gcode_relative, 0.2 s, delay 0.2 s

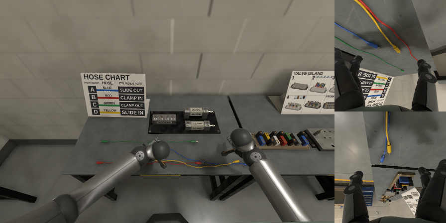R 432 -400 96, 10 -44 -89, 97 23 0, 126, tips 0 -76 145, 23 103 129, 0 74 147, -23 103 129. L 459 106 73, 34 38 -86, -71 70 4, 126, tips 0 76 145, 23 -103 129, 0 -74 147, -23 -103 129. Base. Camera 132 -3 784, 66 -2 -75, -3 -100 0

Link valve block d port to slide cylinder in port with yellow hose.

T1 G91 G1 X0.4 Y0.1 Z0.0
T2 G91 G1 X3.6 Y7.9 Z3.5 A-3.6 B1.1 C8.1 S126.1
